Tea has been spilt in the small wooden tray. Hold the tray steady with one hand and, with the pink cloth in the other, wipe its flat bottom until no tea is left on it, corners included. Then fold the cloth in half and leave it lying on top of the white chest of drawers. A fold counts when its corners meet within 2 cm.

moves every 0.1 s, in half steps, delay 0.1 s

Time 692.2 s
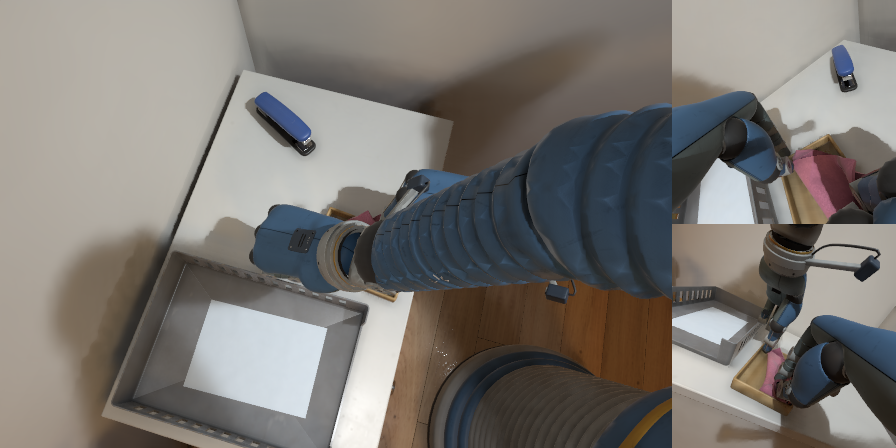C572 R527696302463593495411466530000t526562698i536584701m511572601r481569590e643559320 L489698297505600498593494463000t527439698i530412700m511430617r482435604e550529256

Li501504499m500500495r500500495
Lm500500495r500500495
Lt500494498i501505498m500500495r500499496
R500504496 Li500505499m500499496r500498497
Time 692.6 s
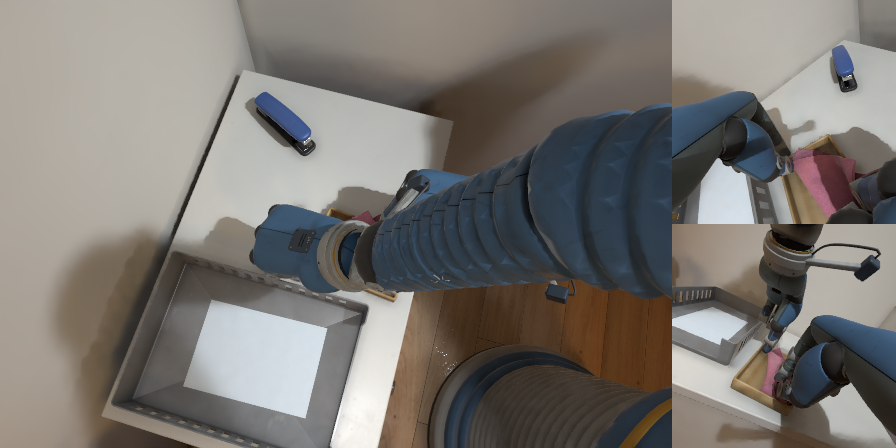C572 R527696302463593495411466530000t526562698i536584701m511572601r481569590e643559320 L489698297505600498593494463000t527438699i530412700m511430610r482435598e550529256

R490508491 Lm500499498
R478508481
R467508470
R463508461
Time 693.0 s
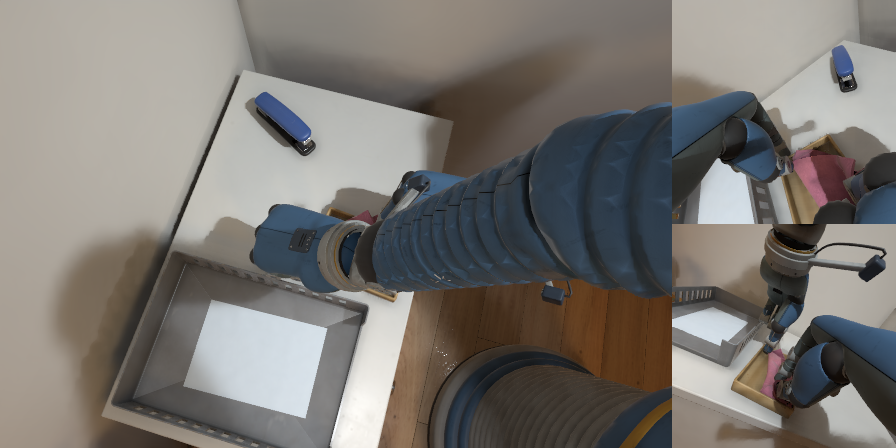C572 R524696301464593495411467530000t526562698i535584701m511572601r481569590e641559318 L489698298505600498593495463000t526438698i530412701m511429608r482433595e550529256

R466508455
R471508453 L504498499
R477508453
R484508455
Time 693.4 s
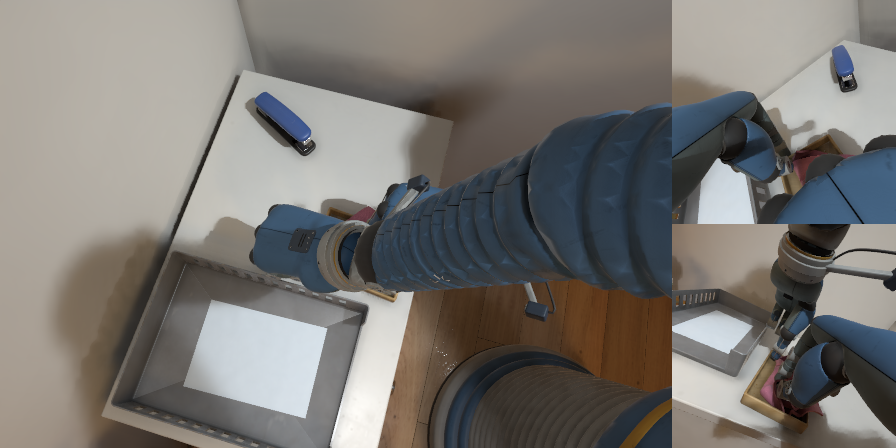C572 R518696295464593495411467530000t526562698i535584701m511572601r481569590e635559313 L489698297505600498593495463000t526438698i530412701m511429608r482433595e550529256

R496508457
R509508462 Lt500493498i501506498m500500499
R521508466 Lt500492498i501507498m500500498r500499498
R525508475 Lt501491497i502508497m500499496r500499497
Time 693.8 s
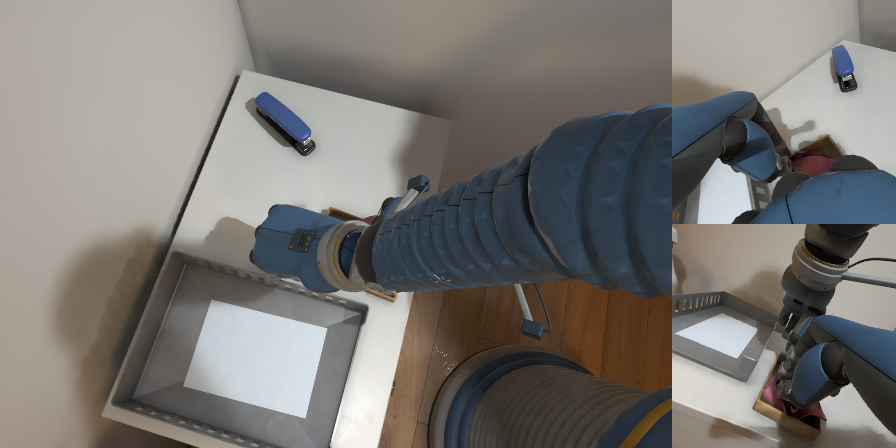C572 R518696290463593496411466530000t526563698i535584701m511572601r481569590e632558311 L489698297505600498593495463000t526438698i530412701m511429607r481433595e550529256

R518508486 Lt501490497i502509497m500499496r500499496
R506508500 L502498499i502510497m500499497
R491508510 Li501510497m500500498r500499498
R495508519
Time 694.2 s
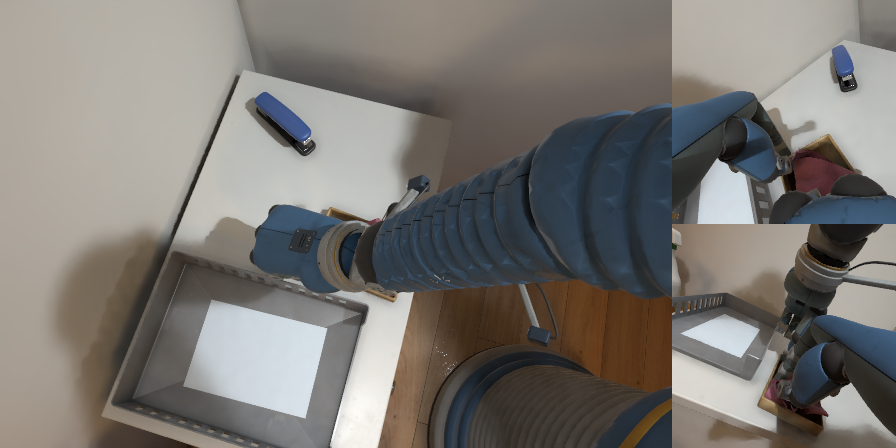C572 R519696289463593496411466530000t526562698i535584701m511572601r481569590e633558311 L489698297505600498593495463000t527438698i531412701m511428603r481432591e550529256

R507508529 Lm500500499
R523508538 L501498497i501509497
R538508541 Lt500493498i501506498
R542506546 Li501507498
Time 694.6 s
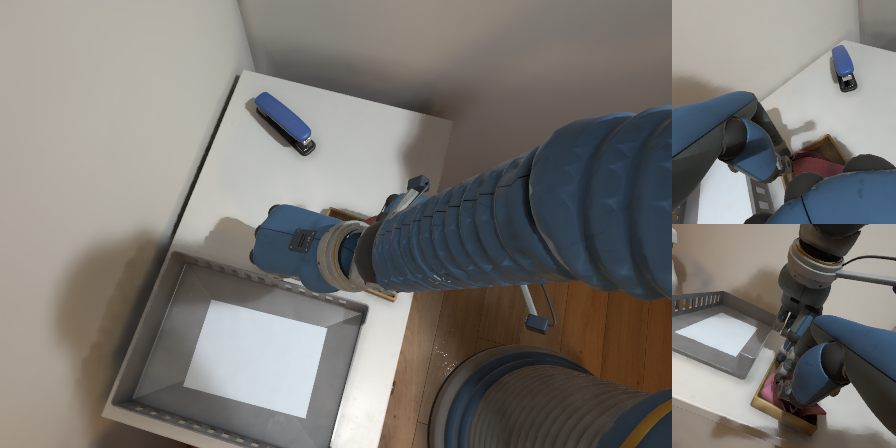C572 R519696293464593495411467530000t526562698i536584701m511572601r481569590e634559313 L489698297505600498593495463000t527438698i530412700m511428602r481431590e551530256

R537506552 Lt500491498i501508498
R527506547
R518506534 Lt501489497i502510497
hold
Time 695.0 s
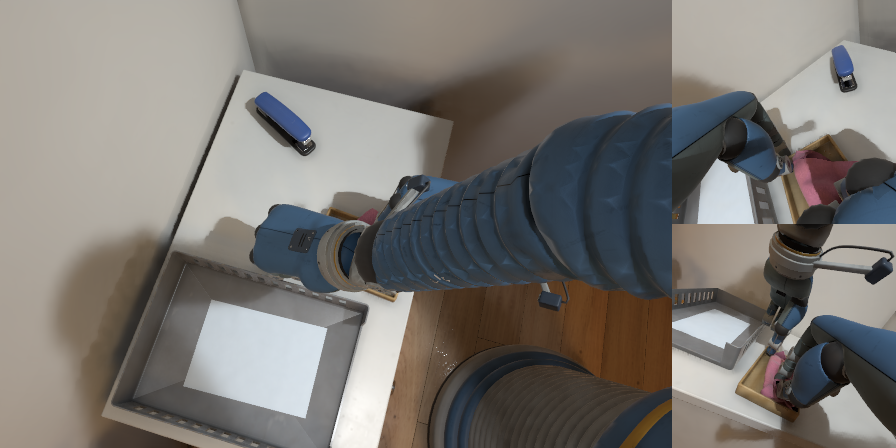C572 R524696300463593495411466530000t526562698i536584701m511572601r481569590e640559318 L489698297505600498593495463000t526438699i530412701m511428602r481431590e550529256

hold
hold
hold
L502498499
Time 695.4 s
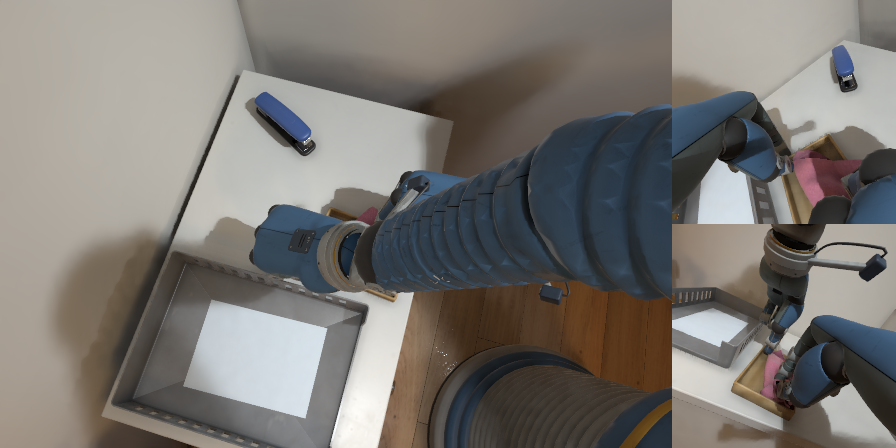C572 R525696302463593495411466530000t526562698i536584701m511572601r481569590e642559319 L489698297505600498593495463000t527438699i530412701m511428602r481431590e550529256

hold
hold
hold
hold
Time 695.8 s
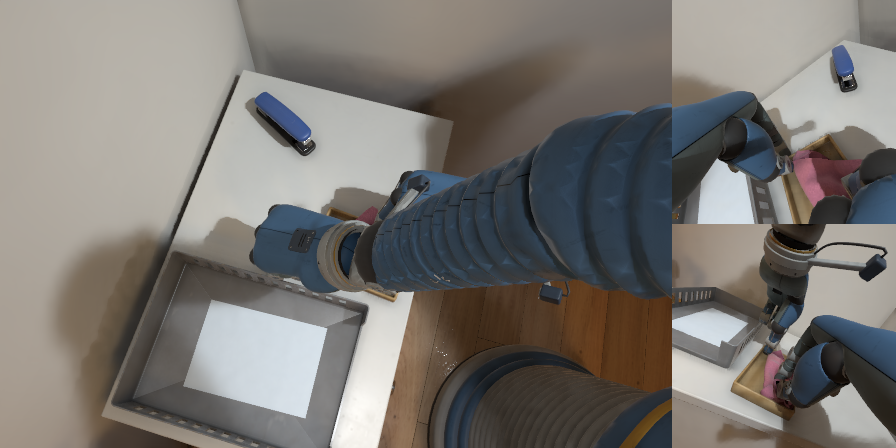C572 R525696302463593495411466530000t526562698i536584701m511572601r481569590e642559319 L489698297505600498593495463000t527438699i530412701m511428602r481431590e550529256

hold
hold
hold
hold
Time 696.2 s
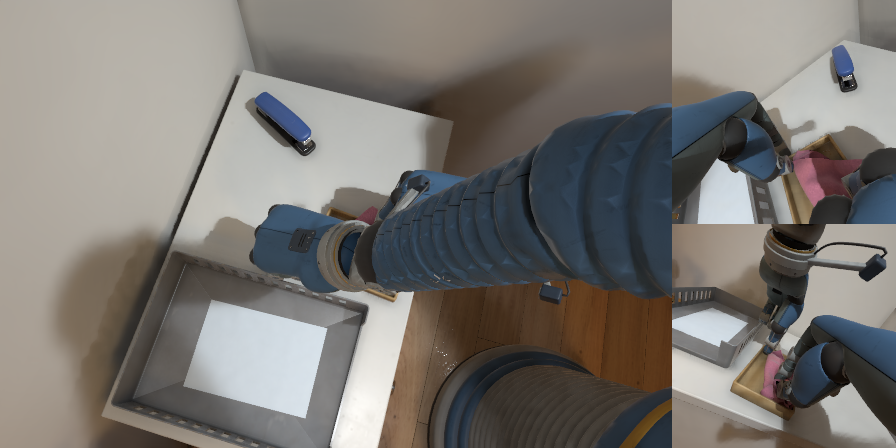C572 R525696302463593495411466530000t526562698i536584701m511572601r481569590e642559319 L489698297505600498593495463000t527438699i530412701m511428602r481431590e550529256

hold
hold
hold
hold
